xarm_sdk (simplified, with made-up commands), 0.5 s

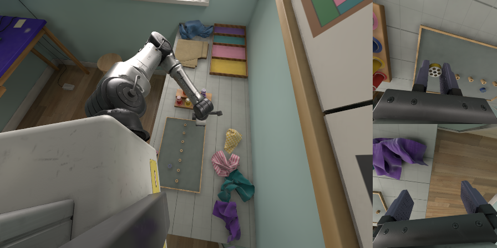R 293 -321 149, 0 0 -100, 0 -100 0, 94. L 306 320 111, 0 0 -100, -26 -97 0, 24. Head 79 69. Camera 171 55 816, 7 35 -93, 98 -20 0
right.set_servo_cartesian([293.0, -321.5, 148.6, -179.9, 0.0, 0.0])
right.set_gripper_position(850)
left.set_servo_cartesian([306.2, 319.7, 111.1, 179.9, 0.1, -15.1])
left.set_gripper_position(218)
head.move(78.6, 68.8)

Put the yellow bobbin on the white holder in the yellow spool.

right.set_servo_cartesian([292.9, -321.4, 148.6, -180.0, 0.0, 0.0])
left.set_servo_cartesian([285.2, 445.1, 124.4, 179.9, 0.1, -15.1])
left.set_gripper_position(143)
